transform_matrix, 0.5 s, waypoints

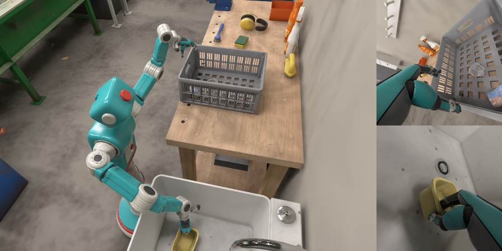R 399 -195 626, -9 18 -98, 37 -91 -20, 6, tips 9 21 82, 12 39 83, 2 36 83, -8 32 81, -19 34 72. L 269 449 1123, 13 12 -98, -75 -63 -18, 60, tips 10 4 82, 16 -65 83, 4 -66 83, -7 -27 43, -14 -26 39. Camera 548 -521 1802, -20 61 -77, 97 24 -5
right matrix: 0.924 0.373 -0.086 0.399 0.383 -0.907 0.176 -0.195 -0.012 -0.196 -0.981 0.626; gripper: 0.006; thumb: 0.009 0.021 0.082; index: 0.012 0.039 0.083; middle: 0.002 0.036 0.083; ring: -0.008 0.032 0.081; little: -0.019 0.034 0.072
left matrix: 0.643 -0.754 0.133 0.269 -0.766 -0.633 0.115 0.449 -0.003 -0.176 -0.984 1.123; gripper: 0.060; thumb: 0.010 0.004 0.082; index: 0.016 -0.065 0.083; middle: 0.004 -0.066 0.083; ring: -0.007 -0.027 0.043; little: -0.014 -0.026 0.039

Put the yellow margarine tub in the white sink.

right matrix: 0.924 0.373 -0.083 0.399 0.382 -0.907 0.179 -0.195 -0.009 -0.197 -0.980 0.632; gripper: 0.029; thumb: 0.010 0.007 0.082; index: 0.012 0.053 0.083; middle: 0.002 0.051 0.083; ring: -0.008 0.050 0.081; little: -0.020 0.049 0.072
left matrix: 0.641 -0.758 0.123 0.269 -0.768 -0.632 0.109 0.449 -0.005 -0.164 -0.986 1.123; thumb: 0.010 0.005 0.082; middle: 0.005 -0.065 0.083
